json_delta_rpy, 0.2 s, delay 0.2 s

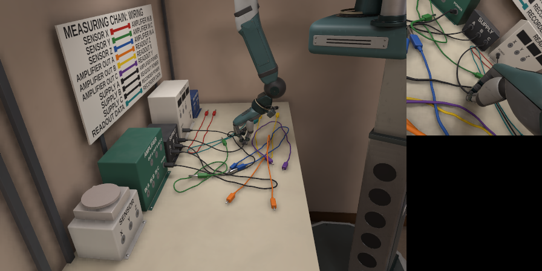R 370 182 15, -1 0 -100, 88 47 -1, 0, tips 16 42 124, 17 50 125, 6 43 71. Base. Camera -243 1036 567, 62 -65 -44, -75 -66 -9

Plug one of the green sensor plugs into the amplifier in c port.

{"arm": {"position": {"x": 9.7, "y": -2.2, "z": 16.2}, "rotation": {"roll": 0.1, "pitch": 0.0, "yaw": -0.9}, "middle": {"middle_x": 0.0, "middle_y": 0.1, "middle_z": -2.7}}}
